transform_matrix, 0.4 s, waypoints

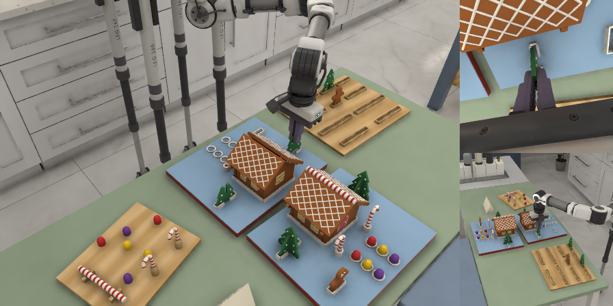R 763 -118 84, -1 0 -100, -100 -3 1, 5. Base. Camera 1254 -779 781, -55 48 -68, 66 75 0
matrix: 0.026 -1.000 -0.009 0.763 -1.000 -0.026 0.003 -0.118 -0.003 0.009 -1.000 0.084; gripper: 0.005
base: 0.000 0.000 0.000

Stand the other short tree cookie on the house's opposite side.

matrix: 0.025 -1.000 -0.001 0.761 -1.000 -0.025 0.001 -0.119 -0.001 0.001 -1.000 0.080; gripper: 0.000
